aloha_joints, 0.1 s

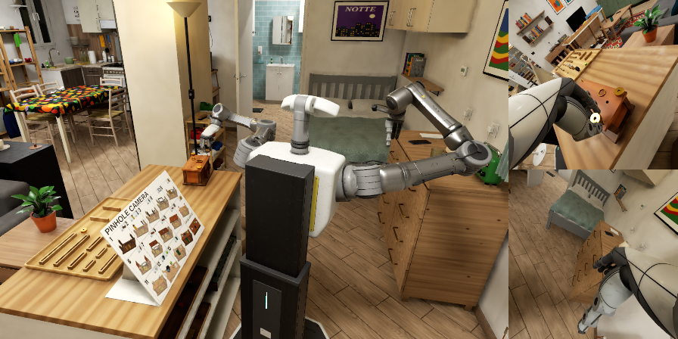R joints 76 71 -30 111 -102 102 -129, 546 -238 327, 0 0 -100, 100 0 0, 104, tips 9 -10 133, 25 112 135, 7 113 135, -11 113 131. L joints 84 28 105 64 -123 -96 96, 418 696 141, -1 1 -100, 99 -11 -1, 16, tips 16 -34 134, 26 -65 135, 7 -67 135, -11 -46 60. Torso joints 695. Base. Camera -930 -368 808, 79 44 -42, 49 -87 0
[1.458, 0.481, 1.841, 1.116, -2.154, -1.669, 1.678, 0.15, 0.016, -0.034, 0.134, 0.026, -0.065, 0.135, 0.007, -0.067, 0.135, -0.011, -0.046, 0.060, 1.325, 1.236, -0.532, 1.938, -1.781, 1.784, -2.246, 1.00, 0.009, -0.010, 0.133, 0.025, 0.112, 0.135, 0.007, 0.113, 0.135, -0.011, 0.113, 0.131, 0.695, 0.000, 0.000, 0.000]

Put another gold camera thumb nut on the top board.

[1.457, 0.485, 1.850, 1.117, -2.145, -1.659, 1.677, 0.01, 0.016, -0.052, 0.129, 0.025, -0.058, 0.133, 0.007, -0.058, 0.132, -0.011, -0.046, 0.060, 1.325, 1.236, -0.533, 1.939, -1.782, 1.784, -2.245, 1.00, 0.009, -0.010, 0.133, 0.025, 0.112, 0.135, 0.007, 0.113, 0.135, -0.011, 0.113, 0.131, 0.695, 0.000, 0.000, 0.000]
